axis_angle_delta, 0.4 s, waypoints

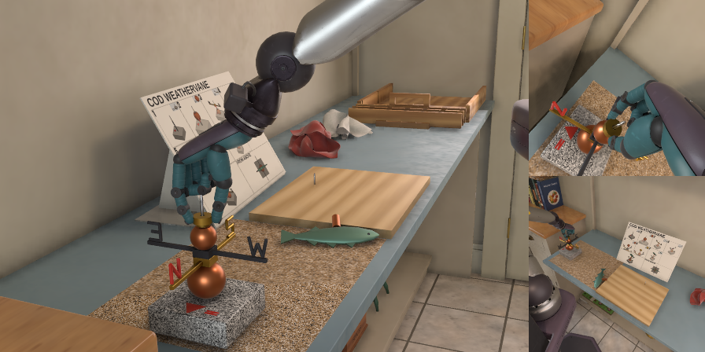R 654 168 967, 3 8 -100, 94 -34 1, 9, tips 8 31 125, 23 64 126, 7 45 69, -10 41 62, -21 40 56. Base. Camera 557 988 1257, 1 -96 -28, -100 0 -3

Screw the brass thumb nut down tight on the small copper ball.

position: -0.1 0.0 0.0; rotation: -0.18 0.90 -0.39 0.1; gripper: 0.0; thumb: 1.3 1.8 -0.7; index: -0.5 -1.7 -0.7; middle: 0.0 0.0 -0.1; ring: 0.0 0.0 0.0; little: 0.0 0.0 0.0
base: 0.0 0.0 0.0
